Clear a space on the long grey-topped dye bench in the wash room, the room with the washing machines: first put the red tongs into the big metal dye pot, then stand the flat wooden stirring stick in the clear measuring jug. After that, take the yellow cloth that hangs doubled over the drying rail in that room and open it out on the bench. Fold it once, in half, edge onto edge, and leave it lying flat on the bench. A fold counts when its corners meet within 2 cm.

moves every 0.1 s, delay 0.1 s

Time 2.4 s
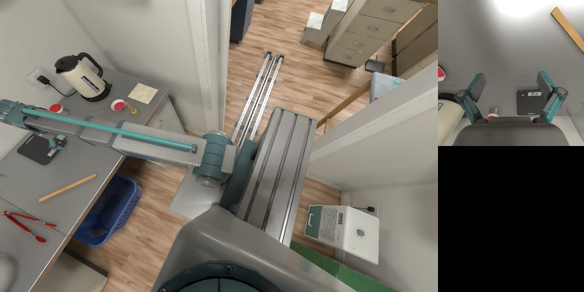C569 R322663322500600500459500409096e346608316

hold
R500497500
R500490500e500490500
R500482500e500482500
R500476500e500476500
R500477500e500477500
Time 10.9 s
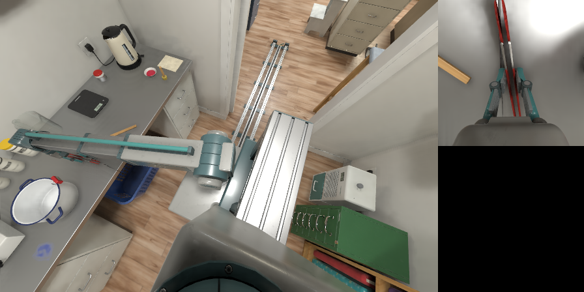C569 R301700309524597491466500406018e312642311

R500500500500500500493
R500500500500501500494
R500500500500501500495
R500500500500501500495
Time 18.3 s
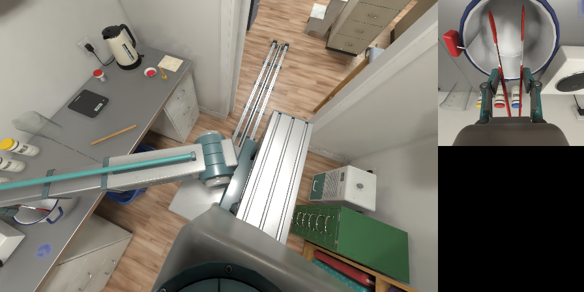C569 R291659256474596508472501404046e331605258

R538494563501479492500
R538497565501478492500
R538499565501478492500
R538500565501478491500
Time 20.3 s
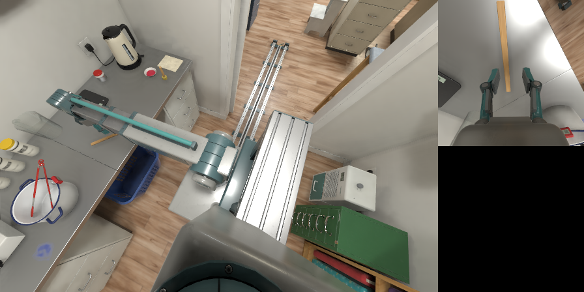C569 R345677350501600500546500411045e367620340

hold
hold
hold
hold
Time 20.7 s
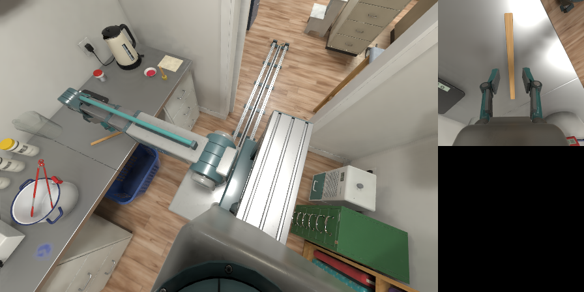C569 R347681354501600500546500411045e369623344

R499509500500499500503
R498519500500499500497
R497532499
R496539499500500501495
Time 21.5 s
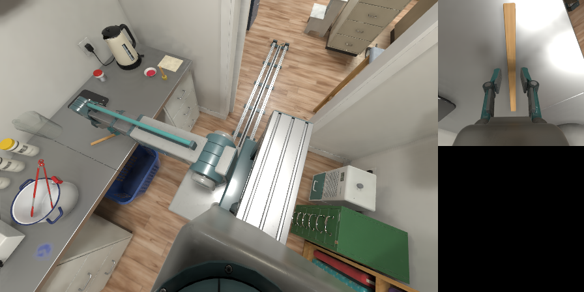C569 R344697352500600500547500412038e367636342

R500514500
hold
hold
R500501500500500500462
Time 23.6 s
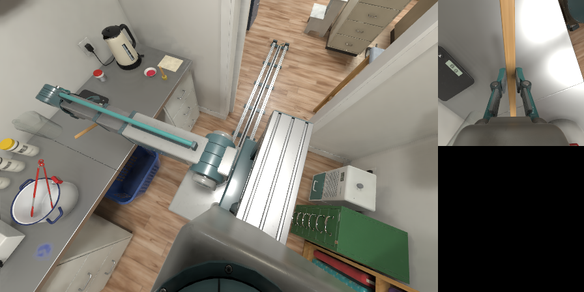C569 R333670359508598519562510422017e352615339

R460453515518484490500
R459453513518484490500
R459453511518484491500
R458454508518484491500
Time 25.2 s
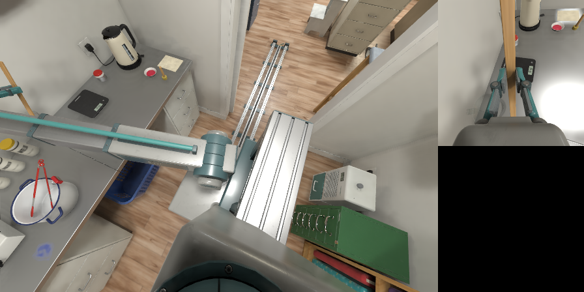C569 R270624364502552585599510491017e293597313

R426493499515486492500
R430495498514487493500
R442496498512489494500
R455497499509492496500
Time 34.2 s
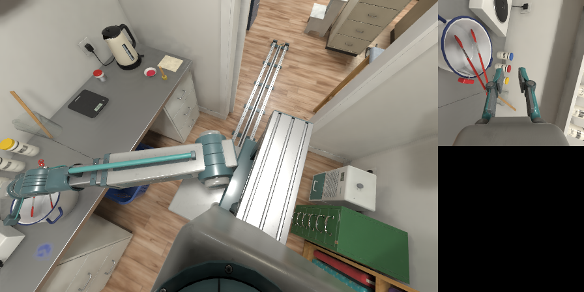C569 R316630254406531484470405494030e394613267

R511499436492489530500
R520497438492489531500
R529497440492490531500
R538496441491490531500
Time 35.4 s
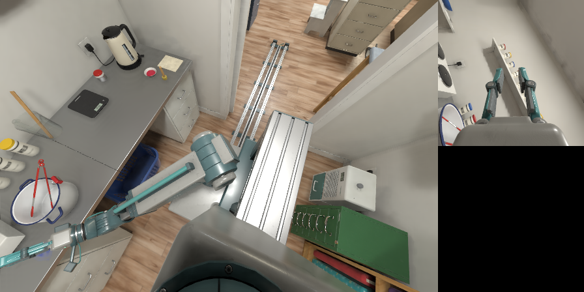C569 R349629210425445463549416525030e412651243

hold
hold
hold
hold
hold
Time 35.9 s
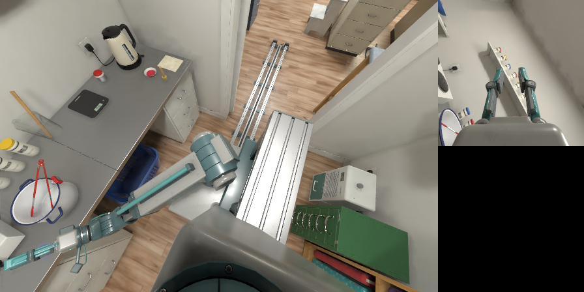C569 R353628211428441463552419527030e414652243

B500499504
B500498510
B500497517
B500496525
B500494532
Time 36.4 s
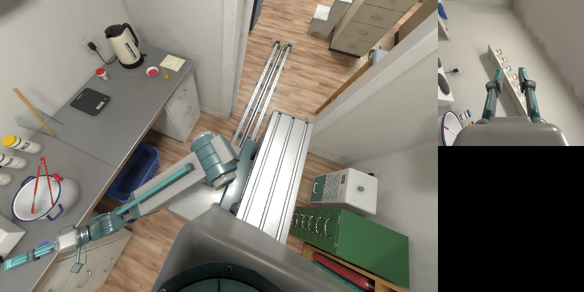C569 R353629208428441462552419528030e414654241

B499492539
B499490545
B499489552
B499488558
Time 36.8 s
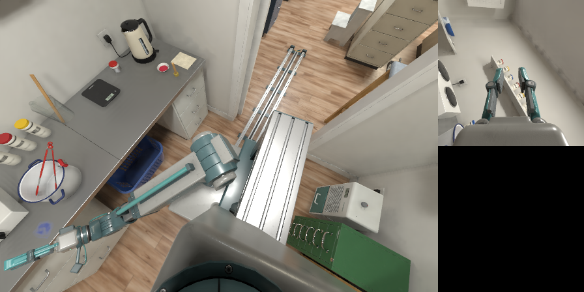C569 R354631205429441462552419528030e415655238

B498487563
B497485568
B496484572
B494483576
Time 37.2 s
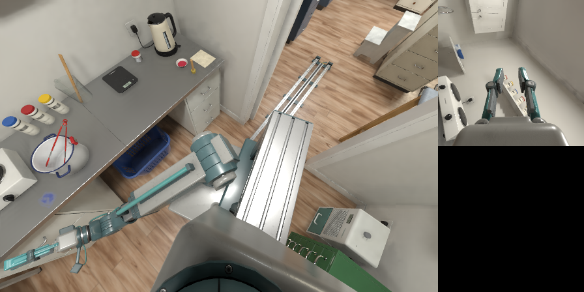C569 R355632199430441459550419530030e417657233

B493482580
B492481583
B490481585
B489481586
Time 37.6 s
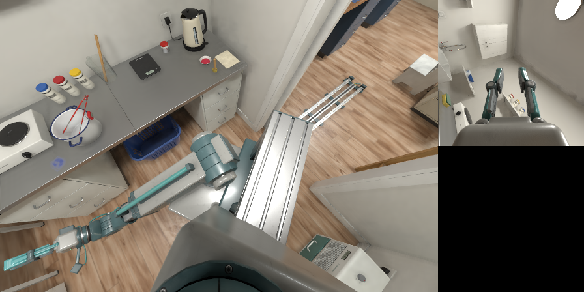C569 R356630205430441460551419530030e418654238

R500500499 B488482587
B486483587
B485484587
B485484586
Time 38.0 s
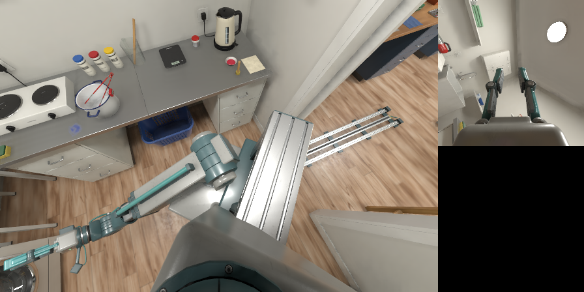C569 R355629206429441461551419528030e416654239

B484486585
B483488582
B484489579
B485490576
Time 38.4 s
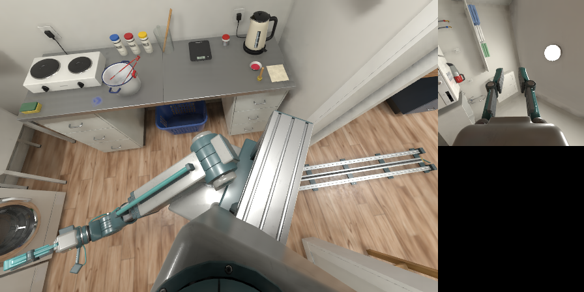C569 R354630205429441461551419528030e415654238

B485492572
B486494568
B487495563
B488496557
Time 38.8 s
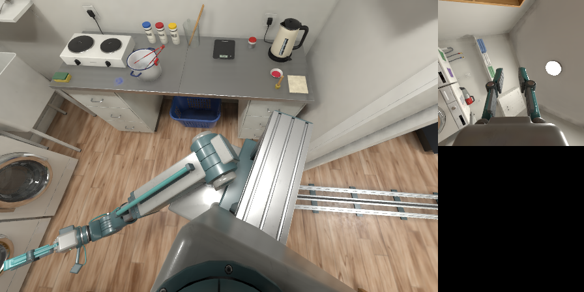C568 R355631205429441461551419529030e415655239

B490497551
B491498544
B493499538
B494499531
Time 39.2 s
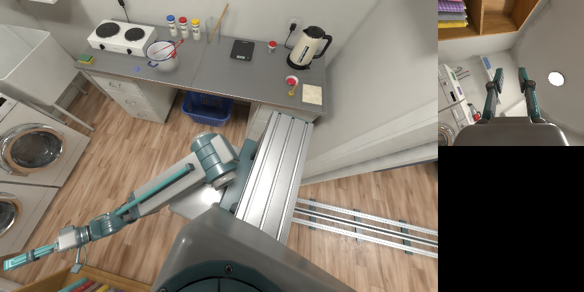C569 R348630204428441462552419528030e408654237

B495499524
B496500517
B498500510
hold
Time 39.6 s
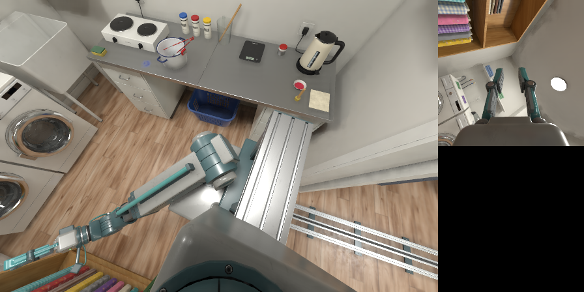C569 R354631208428441462552419528030e415655240

hold
hold
hold
hold
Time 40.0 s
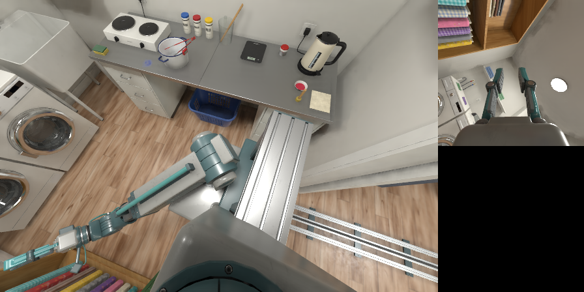C569 R353631209428441463552419527030e414655242

R503501489500498502500
R506503475501497504500
R511505457502494506500
R515506443503492508500
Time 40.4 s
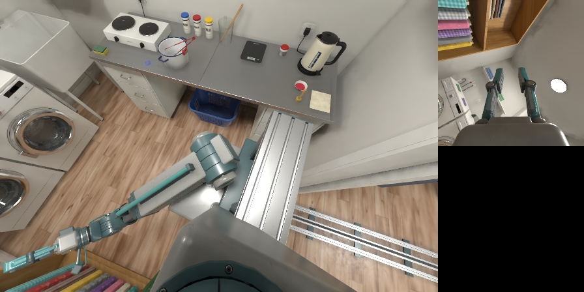C569 R354631205430440461553420528030e414657238

R518507433503490510500
R521508428503489511500
R525509426502489511500
R528509427502489511500
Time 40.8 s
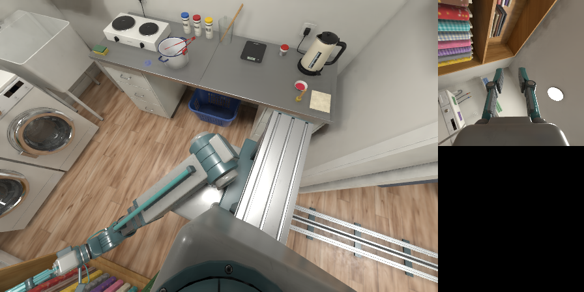C569 R358633188439436454557424530030e412660228

R531510428502489511500
R534510430502489512500
R536511431501489512500
R539512433501489511500
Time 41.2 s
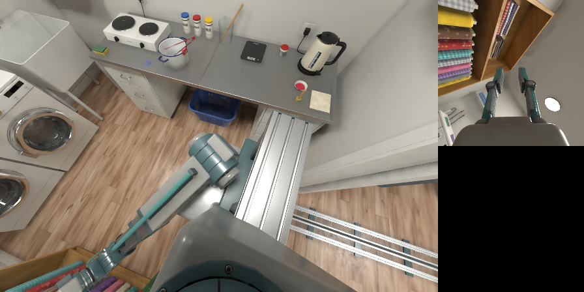C570 R361639160454429446563431536030e404670204

R542512434500489511500
R544513436500488511500
R546513438499488511500
R548514439499489510500
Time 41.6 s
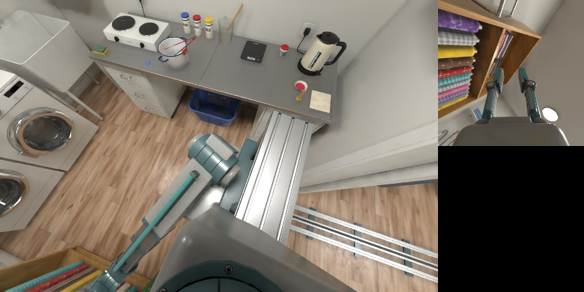C570 R372642143467425442566438542030e406675192

R550514441499489510500
R553514443498489510500
R555514446498488510500
R556515448498488510500
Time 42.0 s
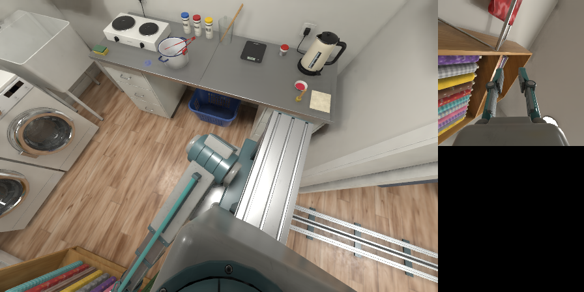C570 R387646124482422440567446551030e410681176

R558516450497489509500
R559516451497489509500
R561517453497489509500
R562517456496488509500
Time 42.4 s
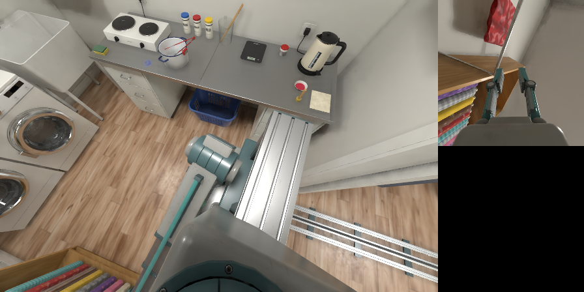C569 R413649111497419442564454561030e426684164

R564518459496488509500
R565518461496489509500
R566518463496489508500
R567518464495489508500
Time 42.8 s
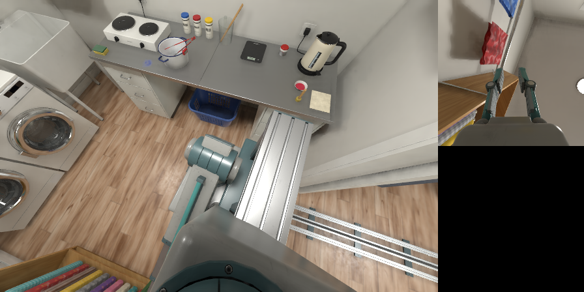C570 R423656095511417445561462570030e426693146

R569519467495488508500
R570519469495488507500
R570520472495488507500
R570520473494488507500
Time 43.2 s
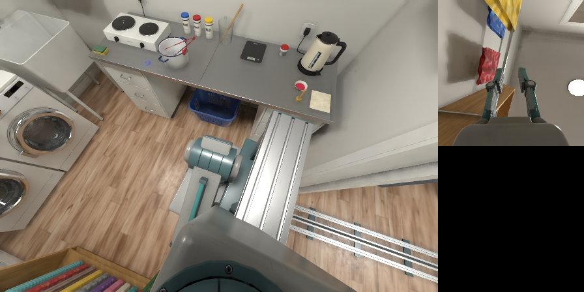C569 R447663083525416453554472580030e441701129

R566520468494489507500
R558519461495490506500
R536514450496492504500
R514509443498495503500
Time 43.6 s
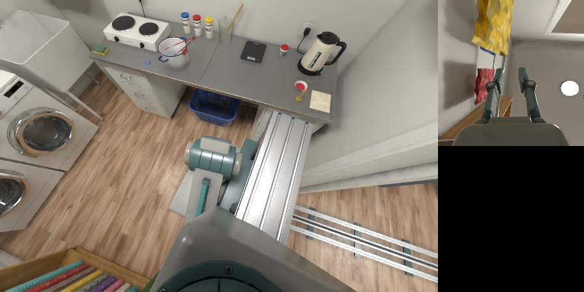C570 R465668074535415461547479586030e450706118

R497504447
R491501457
R492500473
hold
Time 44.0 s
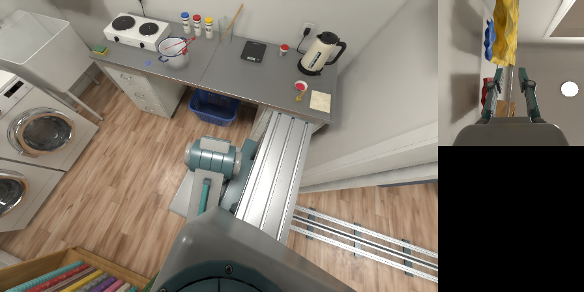C569 R467670057539415464543482588030e449708099

hold
R499500498
hold
hold
hold
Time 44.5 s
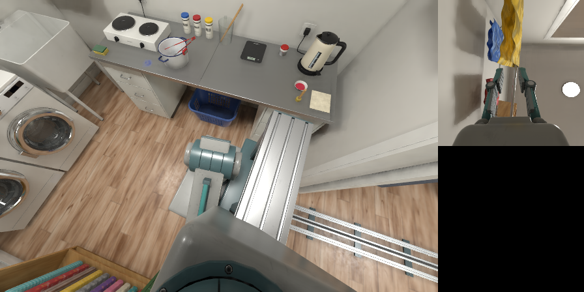C569 R475668058539415464542482589030e458706101

R505493497
R510486493
R515478489
R517475488
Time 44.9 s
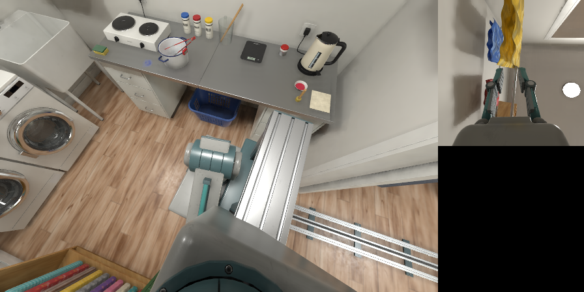C570 R468668053539415464543482588030e450707097

R516474488
R514475489
R512475489
R511475490
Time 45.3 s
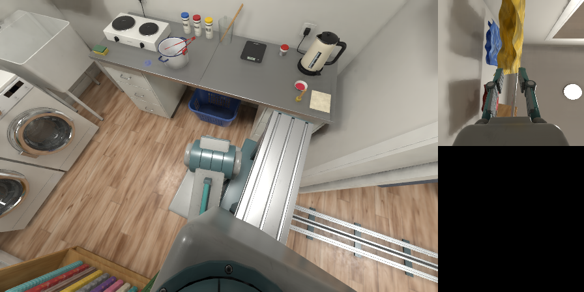C570 R472660050539415464543482588030e454700093

R511477490
R510480491
R507486494
hold
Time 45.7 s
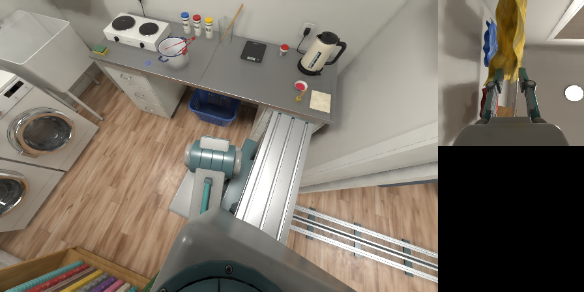C570 R476653046539415464543482588030e458693090

hold
R500499499500500500470
hold
R500500500
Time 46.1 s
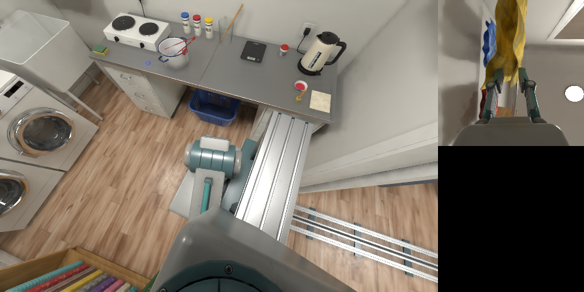C570 R476652046539415464543482588030e458692090

hold
hold
hold
hold
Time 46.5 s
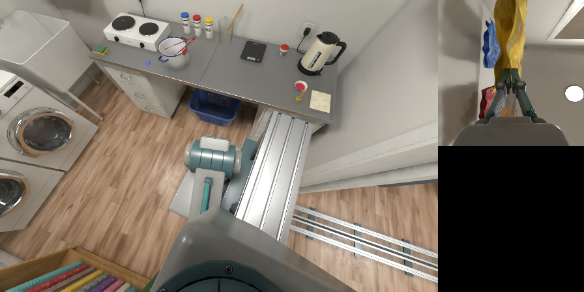C570 R476652046539415464543482588002e458692090

hold
hold
hold
R499499504502500497500
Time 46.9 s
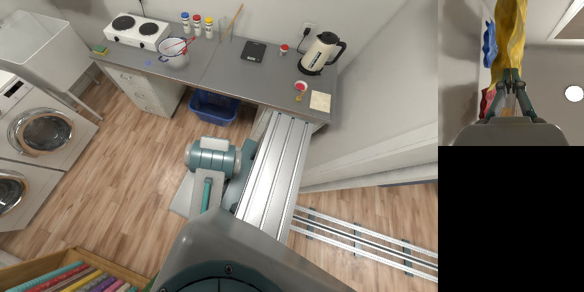C570 R476652046539415464543482588002e458692090

R497497508505499493500
R494495515508498488500
R491493520511498484500
R490492523513498481500
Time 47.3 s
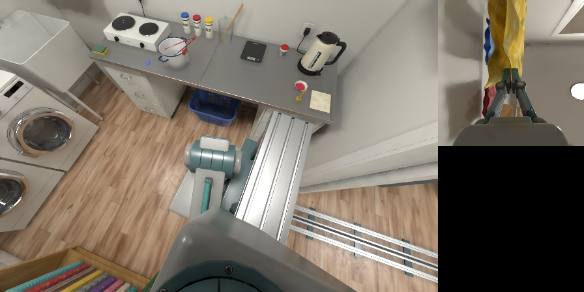C569 R475651050531414459540472587002e461691096

R489491525514498480500
R489491526515497479500
R489492527515497479500
R489492527515497479500
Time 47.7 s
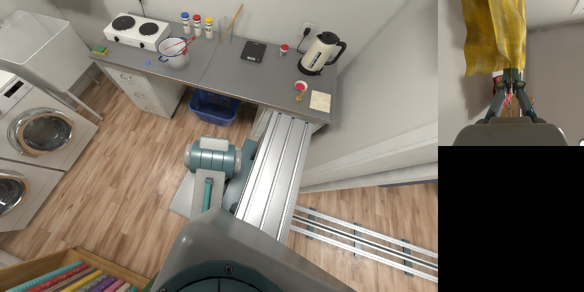C570 R472648057514417446529452583002e466687111

R489492527515498479500
R488490526516498479500
R487488526517499481500
R485483527519500484500
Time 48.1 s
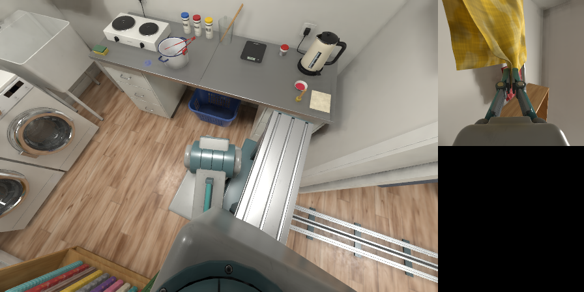C569 R468646064500424435516436575002e471682123

R483478527521501487500
R481473527523502491500
R480470526525503493500
R479469526526504495500
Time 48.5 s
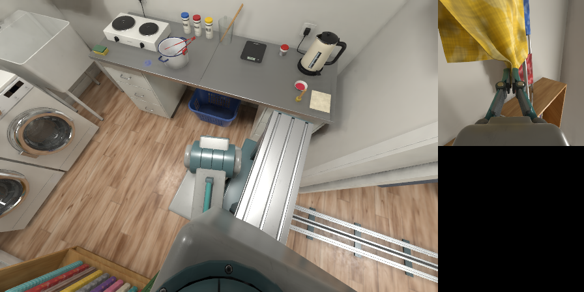C570 R463639072490441420507419559002e472668139

R479469526526504496500
R480469526526503496500
R480469526525503496500
R481468527525503496500
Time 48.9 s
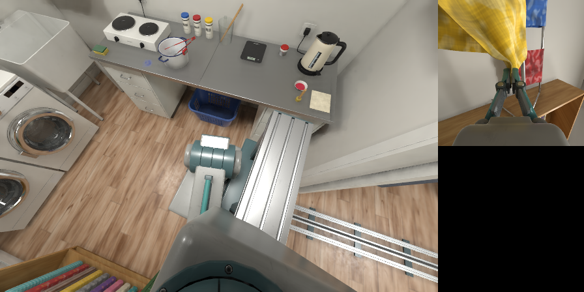C569 R466627084485465407504406534002e478645159

R481467528525503496500
R486465529526502496500
R489463531526502496500
R493460533526502496500
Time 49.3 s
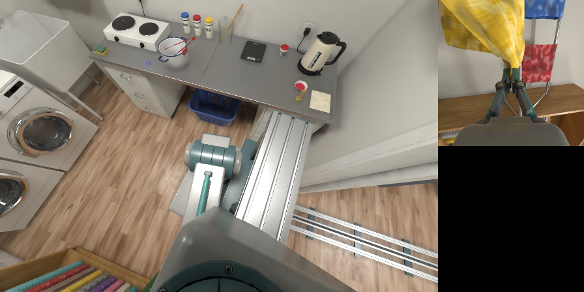C570 R452619088481492402501400508002e467626167

R497457535526502495500
R501454537525501495500
R504452539525501495500
R507451540525500495500
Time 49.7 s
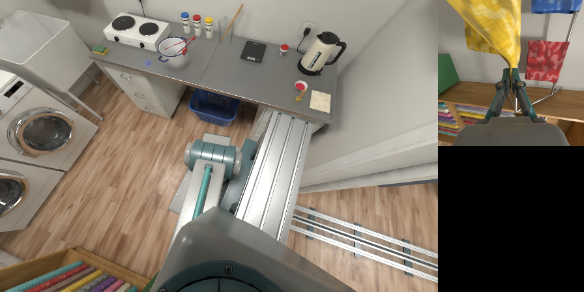C570 R451605099480520404496402481002e467602176

R508451540526500495500
R508450540526500495500
R508450540526500495500
R508450543526500494500
